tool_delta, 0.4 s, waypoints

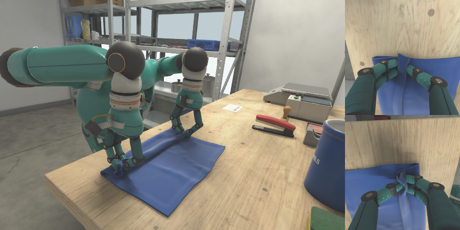R -94 267 374, -4 100 3, -80 -4 59, 0, tips 0 -6 140, 12 11 143, -12 11 143. L 60 267 583, -4 100 3, 81 5 -59, 16, tips 0 16 143, 12 -18 145, -12 -18 145. Camera 1191, 2 34 94, 100 -7 0

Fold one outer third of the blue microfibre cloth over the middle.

R500504500t500511496i500488497m500489497 L499496501500500500484t500482494i500515497m500515496
